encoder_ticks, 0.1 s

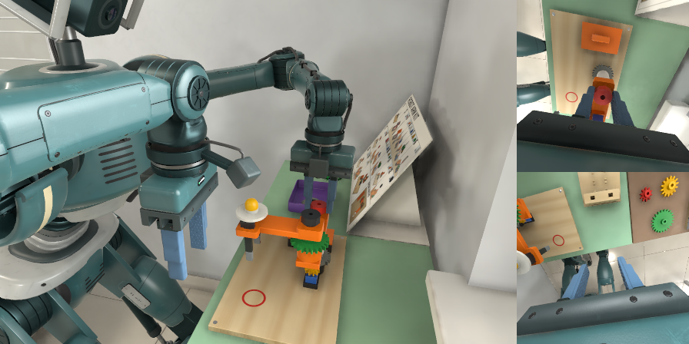R joints 125 54 -101 133 -63 89 -103, 299 -181 959, 0 -1 -100, 0 -100 1, 52. L joints 99 34 -93 104 98 -90 156, 436 108 889, 0 0 -100, 100 -8 0, 30. Torso joints 279. Base. Camera 483 -530 1253, -23 88 -42, 97 25 0
3470,2662,894,3565,1327,3064,878,52,3174,2430,988,3232,3160,1024,3821,30,279,0,0,2048

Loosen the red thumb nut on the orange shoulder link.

3470,2663,894,3565,1326,3064,878,52,3176,2427,988,3230,3161,1024,3890,45,279,0,0,2048
